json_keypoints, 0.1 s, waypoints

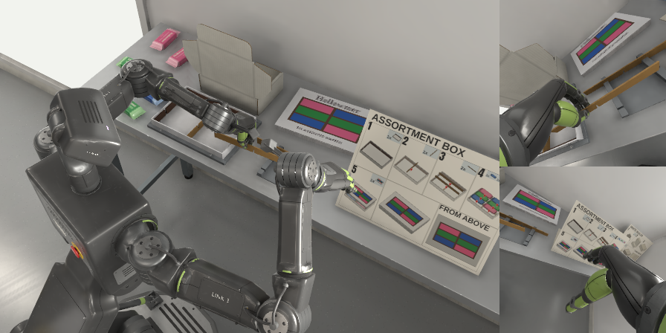R 409 -369 298, 0 0 -100, 100 0 0, 96, tips 15 -12 123, 21 106 124, 4 106 125, -13 107 122, -28 104 102. L 512 27 81, 1 0 -100, -95 -31 -1, 0, tips 15 -41 124, 24 -54 125, 5 -54 125, -10 -40 59, -21 -39 53. Base. Camera -198 -866 1329, 40 50 -76, 75 -66 -3
{"right": {"points": [409.1, -369.1, 418.2, 350.7, -368.9, 298.3, 466.7, -368.9, 298.0], "thumb": [14.9, -12.0, 123.1], "index": [21.1, 105.7, 124.2], "middle": [3.9, 106.3, 125.3], "ring": [-12.6, 106.7, 121.6], "little": [-28.2, 104.4, 102.2]}, "left": {"points": [511.1, 27.0, 201.0, 502.8, 23.5, 81.0, 521.7, 29.8, 81.1], "thumb": [14.8, -41.4, 123.6], "index": [23.7, -54.0, 125.1], "middle": [5.5, -54.0, 125.1], "ring": [-9.6, -40.0, 58.6], "little": [-21.0, -39.0, 53.4]}, "base": [0.0, 0.0, 0.000]}

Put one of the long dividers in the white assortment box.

{"right": {"points": [408.6, -370.2, 418.5, 350.4, -370.1, 298.6, 466.4, -370.2, 298.4]}, "left": {"points": [500.5, 107.2, 213.0, 491.2, 104.6, 92.9, 510.1, 111.2, 93.0], "thumb": [17.2, -59.7, 116.1], "index": [21.1, -43.5, 120.8], "middle": [5.7, -43.4, 119.8], "ring": [-9.7, -40.6, 57.4], "little": [-20.9, -40.0, 52.2]}}
